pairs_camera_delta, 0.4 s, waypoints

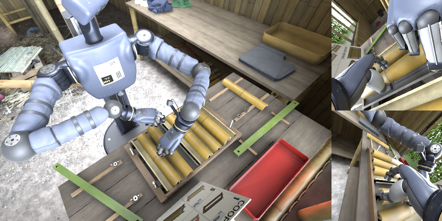R -51 57 821, 31 55 77, 94 -32 -15, 43, tips 16 18 125, 24 75 125, 6 75 125, -10 40 66, -21 39 60. L 11 167 769, 7 61 79, 79 -51 33, 49, tips 15 -15 124, 24 -79 125, 6 -79 125, -10 -41 66, -21 -39 60. Base. Camera 1552, -7 -62 -79

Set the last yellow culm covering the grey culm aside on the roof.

R: position x=+1 y=+1 z=-1 rotation rx=-0.2 ry=+0.0 rz=-0.2 grip=-3 thumb thumb_x=-5 thumb_y=+3 thumb_z=+0 index index_x=+0 index_y=+0 index_z=+0 middle middle_x=+0 middle_y=+0 middle_z=+0 ring ring_x=+0 ring_y=+0 ring_z=-1 little little_x=+1 little_y=+0 little_z=+0 | L: position x=+0 y=+1 z=+0 rotation rx=+0.1 ry=+0.0 rz=+0.0 grip=-20 thumb thumb_x=+1 thumb_y=-18 thumb_z=-3 index index_x=-1 index_y=+9 index_z=-1 middle middle_x=+0 middle_y=+10 middle_z=-2 ring ring_x=+0 ring_y=+0 ring_z=-3 little little_x=+1 little_y=+0 little_z=-3
